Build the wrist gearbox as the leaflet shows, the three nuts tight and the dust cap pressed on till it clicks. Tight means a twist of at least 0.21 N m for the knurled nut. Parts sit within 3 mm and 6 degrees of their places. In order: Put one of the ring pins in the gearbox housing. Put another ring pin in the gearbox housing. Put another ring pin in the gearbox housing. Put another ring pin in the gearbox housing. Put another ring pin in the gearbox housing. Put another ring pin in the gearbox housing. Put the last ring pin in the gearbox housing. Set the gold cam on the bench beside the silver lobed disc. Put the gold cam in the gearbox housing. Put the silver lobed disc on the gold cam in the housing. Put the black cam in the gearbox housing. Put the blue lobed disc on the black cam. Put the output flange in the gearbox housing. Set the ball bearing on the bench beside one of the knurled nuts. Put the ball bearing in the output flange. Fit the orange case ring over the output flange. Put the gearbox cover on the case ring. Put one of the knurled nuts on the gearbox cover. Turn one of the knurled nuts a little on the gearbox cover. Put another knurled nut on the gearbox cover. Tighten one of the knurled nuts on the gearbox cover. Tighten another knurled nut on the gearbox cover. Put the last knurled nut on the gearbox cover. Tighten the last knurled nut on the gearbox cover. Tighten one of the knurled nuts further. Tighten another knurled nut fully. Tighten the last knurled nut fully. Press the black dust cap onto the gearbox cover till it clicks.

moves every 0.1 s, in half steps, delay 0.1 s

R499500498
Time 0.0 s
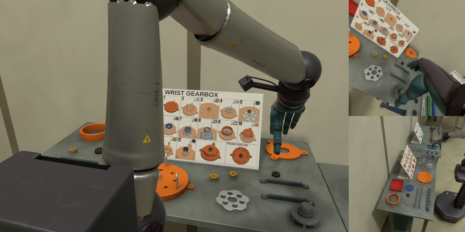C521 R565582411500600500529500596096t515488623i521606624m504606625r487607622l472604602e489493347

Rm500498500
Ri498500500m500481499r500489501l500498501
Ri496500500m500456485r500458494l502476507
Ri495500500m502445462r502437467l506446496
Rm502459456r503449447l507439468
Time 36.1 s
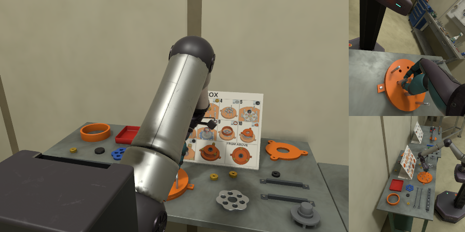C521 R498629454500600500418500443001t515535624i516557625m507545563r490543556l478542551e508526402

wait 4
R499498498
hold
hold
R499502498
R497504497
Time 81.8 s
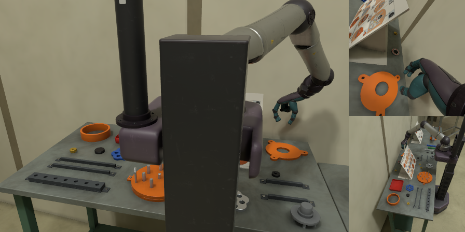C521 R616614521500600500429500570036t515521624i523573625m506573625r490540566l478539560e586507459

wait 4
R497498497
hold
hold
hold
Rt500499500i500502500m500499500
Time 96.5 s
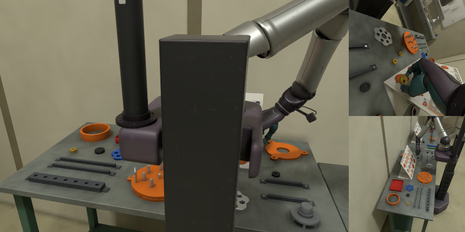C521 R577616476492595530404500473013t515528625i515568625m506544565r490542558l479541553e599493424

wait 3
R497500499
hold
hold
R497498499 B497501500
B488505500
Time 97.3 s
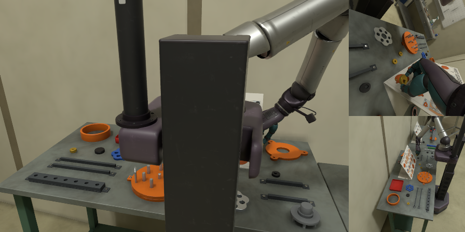C521 R576616476492595530404500473013t515528625i515568625m506544565r490542558l479541553e600493424

B475509500
B462514500
B452517499
R497498497 B446520499
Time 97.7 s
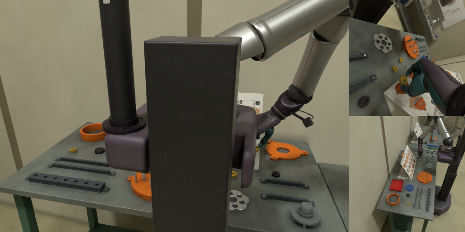C521 R567616463492595530404500473013t515528625i515568625m506544565r490542558l479541553e590492410

B443521500
B443521500
B446519499
B452517499
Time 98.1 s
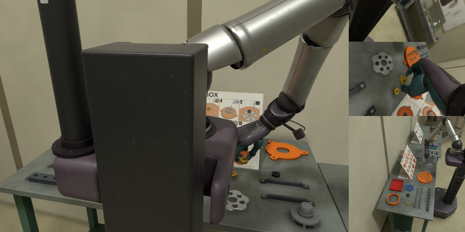C521 R551616442492595530404500474013t515528625i515568625m506544565r490542558l479541553e574493390

B462514500
B474510500
B487505500
hold
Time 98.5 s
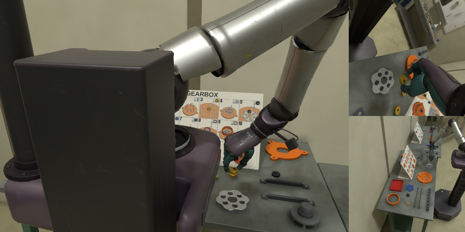C521 R543616432492595530404500474013t515528625i515568625m506544565r490542558l479541553e567493380

hold
hold
hold
hold
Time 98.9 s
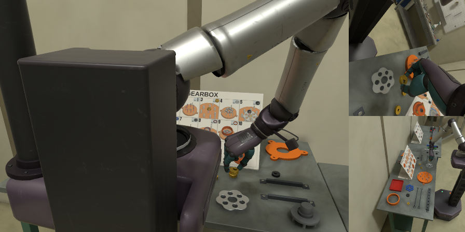C521 R544616433492595530404500474013t515528625i515568625m506544565r490542558l479541553e567493380

R485508506e505512502
R473522518e514532503
R453540533e520554511
R439552541e519568524
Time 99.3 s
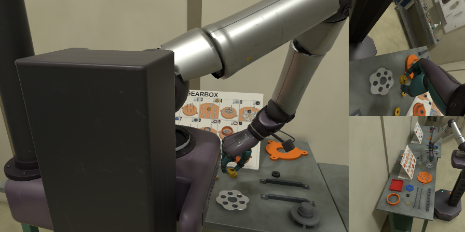C521 R541618434492595530404500474013t515528625i515568625m506544565r490542558l479541553e567495380

R428562551e510570548
R424568555i501493498
R428574551t501508498i501491498
R436576543t501510498i501490498m500500499r500500499l500500499
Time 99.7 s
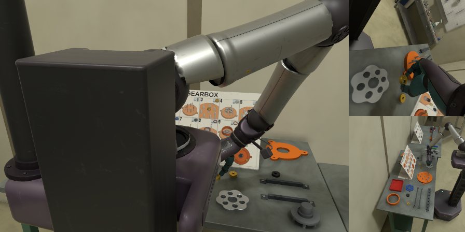C521 R530629443492595529404500474013t515527625i515568625m506544566r490542558l479541553e570506387

R454568529t501511497i501489497m500500498r500501498
R470556517t501512497i501488497l500501499
R486542508t501514496i502487496l500501499
R494530502t501508498i501494499m500501499
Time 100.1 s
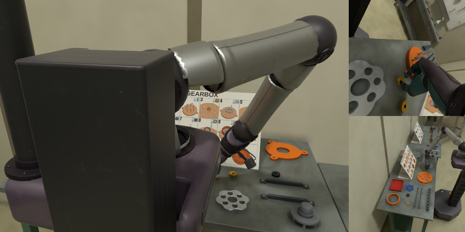C521 R523640448492595529404500474001t515536623i516559623m507544564r490543557l478542552e569517396

R497518499t500504499i500497500
Rt500502500
Rt500504499i500499500
Ri500498500
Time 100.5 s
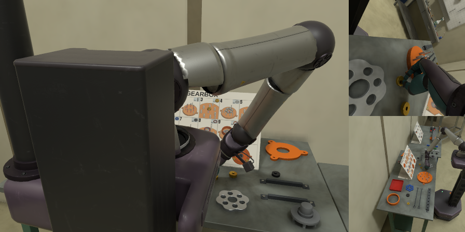C521 R522642448491595530404500474000t516541621i517554622m507545563r490543557l478542551e569520397

Rt500504499
Rt500500501i500501501
R504502498t500498501i499503502m500499502r500499501l501499501
R502482499
R502454499499504498500m500499503r500499502l501499502
R498420501499510498500t500502500i500499500
R499398498497518499500t500504499i500497499l500500501
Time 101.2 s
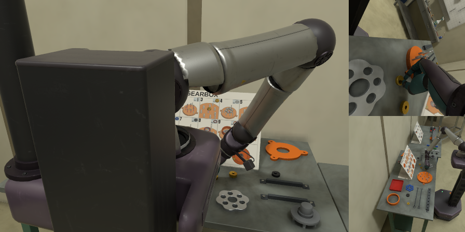C521 R522640448492595530403500474000t516540622i516557624m507544565r490542558l479541552e569517396

R497406497497518499500t499499502i499501502m500500509r500498508l500498507
R498440496t499498502i499502502
Rt500499502i500500502
Rt500503500i501496500
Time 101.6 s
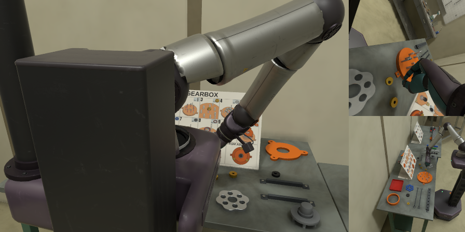C521 R523624448496596529401501483000t515539624i516557625m507544574r490540566l479539559e567504391

Rt500504500i501495500
Rt500502500i501495500
R499486498500506500500t500505498i500494498m500500499r500501499l500500499
R497470499497516499500t501511497i502489496m500500497r500500497l501500498
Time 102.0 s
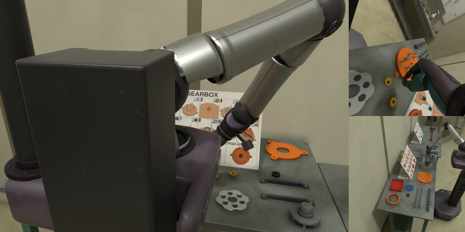C521 R523624448495596529401500483000t515541625i517554626m507544574r490540566l479539560e567503391

R497456499496522500500t501508498i501493498l501500497
R497454499496522500500t501505499i501496499m500500497r500500497
R499466498496516500500i500495498m500500497r500500497l500500497
R499480498i500496498m500500497r500501498l500501498
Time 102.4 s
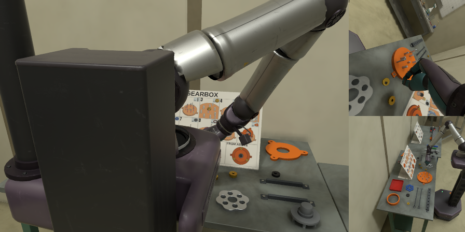C521 R522619448498596527400500493000t515542625i517553626m507544571r490540563l479539557e566498388

Rt500502499i500499500m500500499l500501499
Rt500502499i500501500m500499502r499501502l500500502
Rt500504498i500499499m500499504r499500503l500500503
Rt501506498i501496499m500500502r500500502l500500502
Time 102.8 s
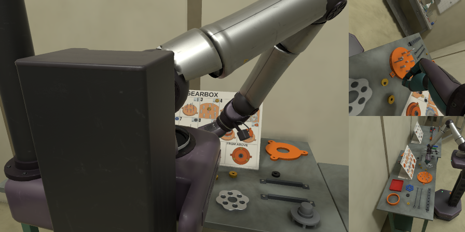C521 R523616448500597526400500497000t515540625i517552626m507544570r490541562l479539556e565496388

Rt500504499i501500500
Ri501500500
Rt500506498i500497499
Rt500505498i500498499r500500499l500500499
Rt500498500i499508502m499499505
Rt500479503i499527504m499502523r499500500
Rt499468502i502544501m498530547r500500502l501500501
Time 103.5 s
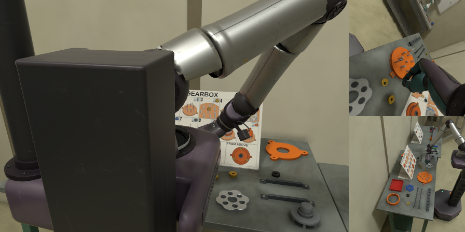C521 R523616448500597526400500497000t514539625i517551626m506543573r490541563l478539557e565496388

Rt501459499i506545497m500557546r500500502l500500502
Rt501468496r500500502
Rt501479496i505516496m502530506
Rt500488497i503508497m501515499l501500501
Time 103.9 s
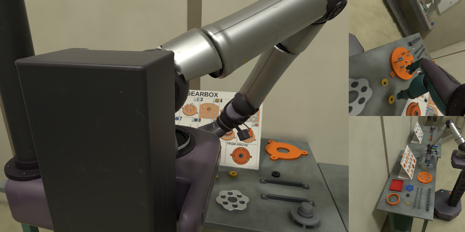C521 R523616448500597526400500497081t515499625i521599626m505591626r490541565l478539559e565496388

Rm500509500
Rm500506500
Rt501500500i500504499
hold
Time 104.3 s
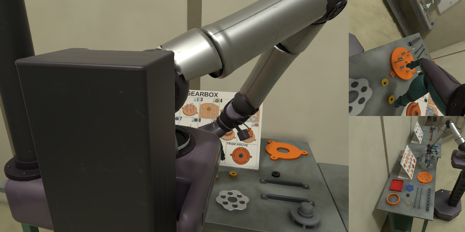C521 R523616448500597526400500497096t515487623i524602625m506606625r490541566l479539559e565496388

Rt500501500
hold
hold
R499516498496528500500t500510502i500493501m500494500
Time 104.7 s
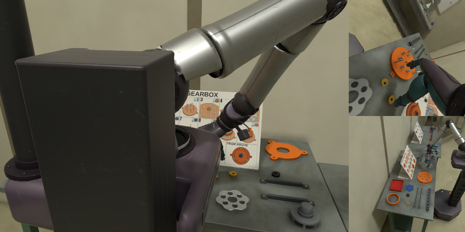C521 R523616448500597526400500497096t515488623i524606624m506606625r490541566l479539560e565496388

R500532500489558500500t500518502i500486501m500488500
R499544498485582505500t500517501i500486500m500488500
R501546497481594506500t500512500i500489500m500488500
R504544498482600508500t500512500i500488500m500488500
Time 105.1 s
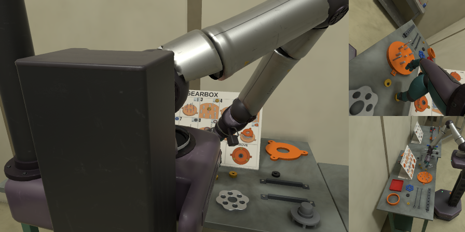C521 R523622448506598517406500535069t515507624i524590625m506593625r490541566l479539560e567499386

R502544499482600510500t500514500i500487500m500488500
R502544499486600513500t500507500i500488500m500488500
R502546499487598516500t500503500i500495500m500488500
R501548497491584515500t500502500i500495500m500495500e537604440
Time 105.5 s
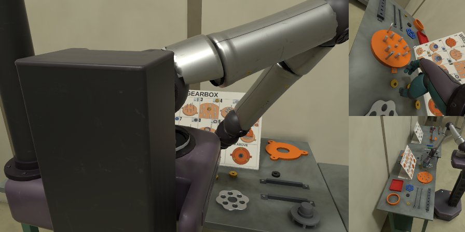C521 R524630448505600504441500581044t515517624i524576625m506577625r490541566l479539560e572509381

R501546497494566511500m500496500e530604443
R499534498496540506500t500499500i500499500m500499500
R499518498499520503500t500504499i500498499m500496499l500500499
Rt500500499i500499500m501500500l500499500
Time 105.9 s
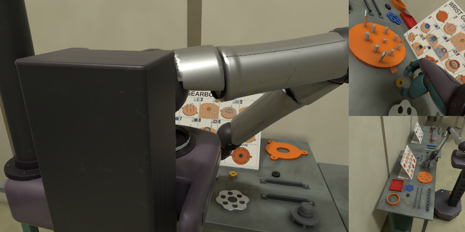C521 R524636448500600500466501594040t515518624i524573625m506574625r490541566l479539559e576521375

Rt500505500i500497500m500498500l500500499
Rt501509499i500496500m500496499r500500497l500500498
Rt501512498i499494499m500494498l501500497
R499506498t500497500i500503500m500502500r500500501l500500501
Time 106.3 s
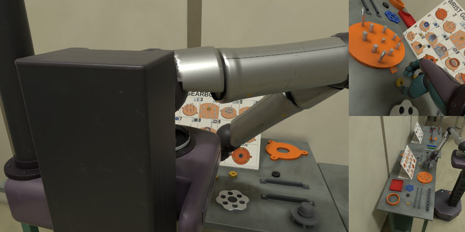C521 R524637448500600500468500595029t516526624i524569625m506570624r490540564l479539558e576524374

R498518496t499493501r500500502
R500530496l500500502
R498534496r500500501
R498530496
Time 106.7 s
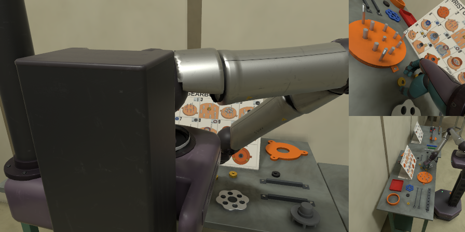C521 R524640447500600500468500595036t515521624i524573625m506573625r490540565l479539559e576526374

R499524498
R499516498
hold
hold
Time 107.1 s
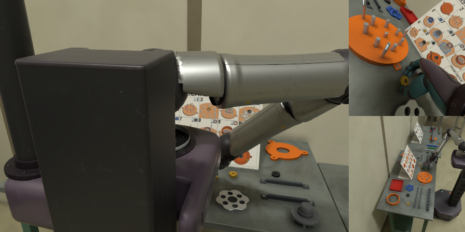C521 R524644447500600500468500595037t515521624i524573625m506573625r490540566l479539559e576531373

hold
Rt500505500i500496500m500496500
hold
Rm500496500
Rt500504500i500496500m500496500
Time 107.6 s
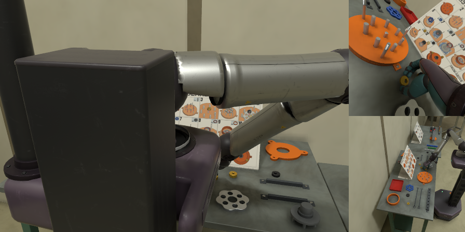C521 R524644447500600500468500595031t515523624i524569625m506569625r490540566l479539559e576531374

Rt500504500i500496500m500496500
Rt500505500i500496500m500496500
Rt500505500i500496500m500496500
Rt500506500i500496500m500496500
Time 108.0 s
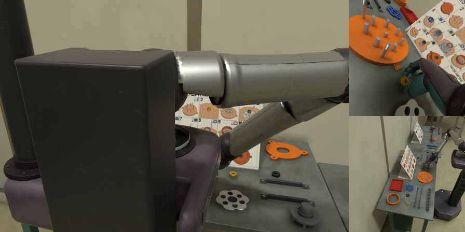C521 R524644447500600500468501595025t515524625i524565625m506564625r490540566l479539559e576530374

Rt500502499i500501500m500501500
Rt501509498i500498499m500498499r500500499
Rt501515496i499495498m500495498r500500497l500500498
Rt502520495i499492498m500492497l501500497
Rt502518495r500500497
Rr500500497l501501497
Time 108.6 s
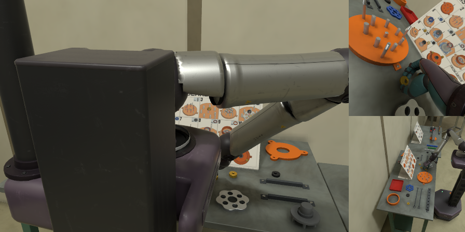C521 R524644447500600500468501595023t515526624i524564625m506564625r490540564l479539558e576530374

Rr500500497
Rr500500497l500500498
Rr500500497l500500498
hold
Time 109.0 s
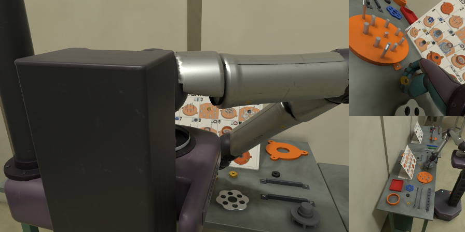C521 R524644447500600500468500595022t515527624i524564625m507564625r490540560l479540554e576531374

R497498499500498500500m499492497r500501498l500501498
R497480499500484500500
R494460501500466500500
R486440504502440499500t501516496i498491498r499501499l500501499
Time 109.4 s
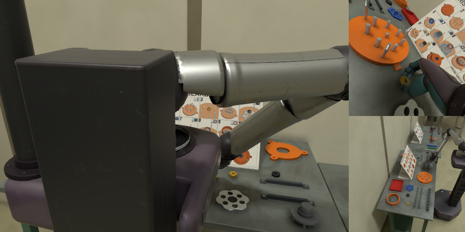C521 R524642447500600500463500593022t515527624i524565625m506564625r490541558l479541552e576529374

R474430505501418502500
R462434508500402500500
R452444510500396500500r500501499e425400619
R445458513500394500500
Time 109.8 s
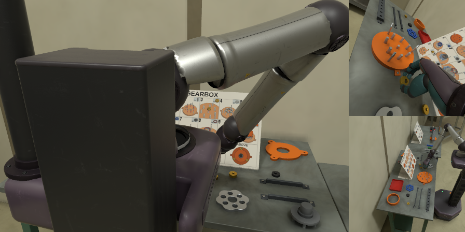C521 R519632449500600501426500567022t515527624i523564626m506564625r490542557l478541551e570510388

R440470513498394501500
R438480514498394501500
R438488514498392501500
R437492514498392501500
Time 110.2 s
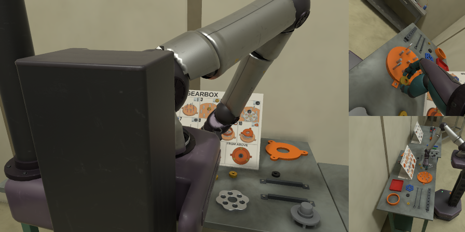C521 R509627451500600501400500505022t515527624i523564626m506564625r490542556l478541551e555501411

R437496514498394501500
R435500515499394498500e408520594
R433502516500394500500e401520589
R427504517500394500500
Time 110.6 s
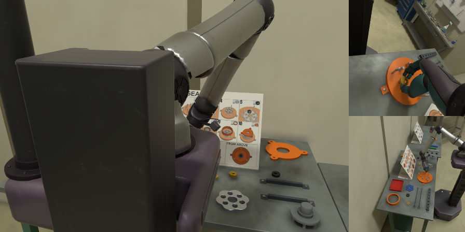C521 R498627454499600500416500446022t515527624i523564626m506564625r490542556l478541551e541504426

R425508517500398500500
R435518515499416498500
R450524511499438498500
R471522504499464498500
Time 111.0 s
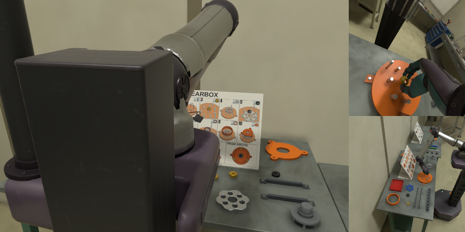C521 R488629457499600500450499413022t515527624i523564626m506564625r490542556l478541551e528507435

R487512501500482500500
hold
hold
hold
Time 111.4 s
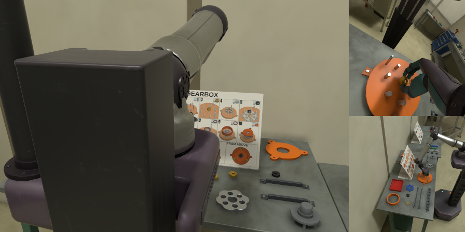C521 R485631457500600499460499408022t515527624i523564626m506564625r490542556l478541551e522511439

hold
hold
hold
R504498498
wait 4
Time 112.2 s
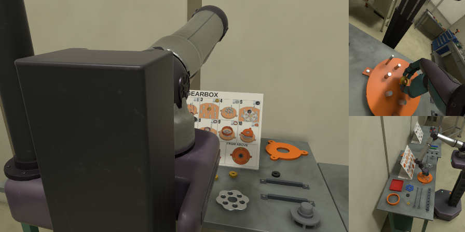C521 R485631458500600499460499408022t515527624i523564626m506564625r490542556l478541551e522511439

R500500496t500516496i499491497r500501499
R502506495
R502510495500502500500
R502512495
R501512497
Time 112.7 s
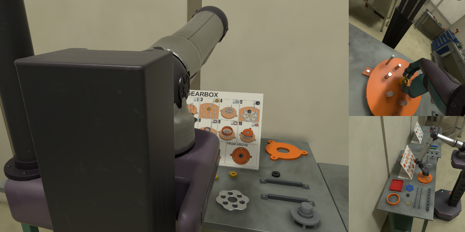C521 R485633457500600499460499408022t513526624i524564625m506564625r490543556l478541551e522512439

R501512497
R501514497
R501514497
R501514497
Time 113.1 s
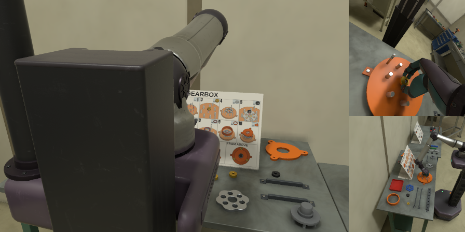C521 R485635457500600499459499409022t513526624i524563625m506564625r490543556l478541551e522514440

R501512497t503517495
R501512497
R501512497
R501510497
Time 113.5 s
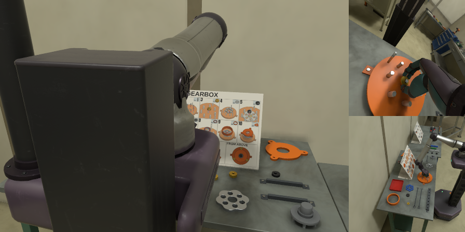C521 R485637457500600499459499409022t514526624i524564625m506564625r490543556l478541551e522516440

hold
hold
hold
R501502497t501508499i499496499m500496499
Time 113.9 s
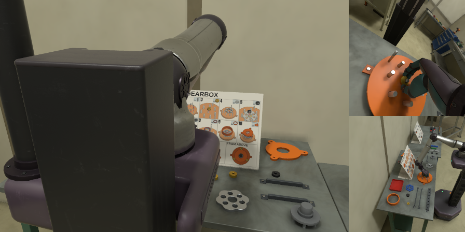C521 R485638457500600499460499409022t514526624i524564625m506564625r490543556l478541551e522516440

Rt500500501i500499500m500499500
Rt500498500i500502500m500502500
Rt500496500i500504500m500504500
Rt500495500i500507500m500507500r500499502l500499502
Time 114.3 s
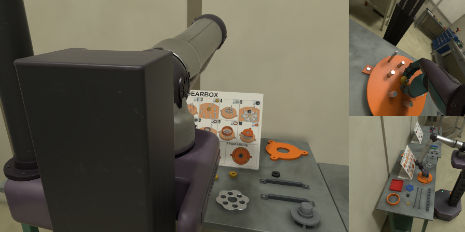C521 R485638457500600500459500409025t514525624i524566625m506565625r490543556l478541551e522516440

Rt501494500m500506500r500497503l501497503
Rt501494500i500505500r500498506l501498505
Rt502494500i500503500r500499504
R502488499i500503500
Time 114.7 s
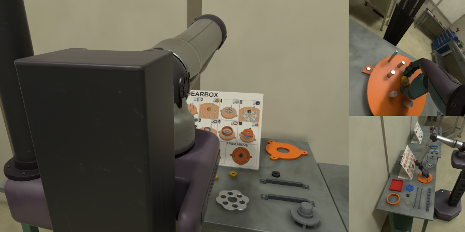C521 R485638457500600499460499409035t514521624i524571625m506571625r490540560l479539555e522516440

R502462499500504500500t501496501m501501500r500500502l500500502
R510428493500518500500t500486500i500514500m501513500r500500502
R527400486500538500500t500483500i500519500m500520500r500500502l500500502
R553404472501560502500t500486500r500500502
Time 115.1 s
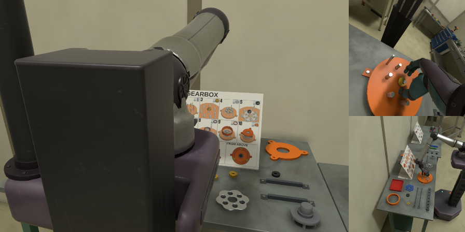C521 R487629457500600499452500412061t515508624i524585626m507583625r490541563l478539558e525508437

R585428459501576502500r500500502l501500502
R609460449500588500500m500503500r500500502
R623484442500596500500
R627500441500600500500
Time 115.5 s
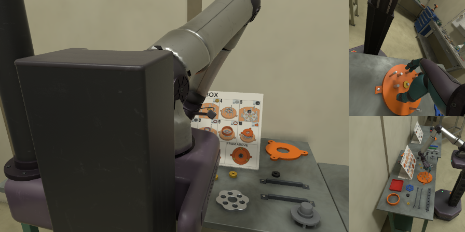C521 R502620450500600500417500444076t515501624i524592625m506592625r490541566l479539560e543497421

R629508440500602500500
R627516441500602500500e592492375
R625524441500600500500e584502372
R620538444500594500500e575520380
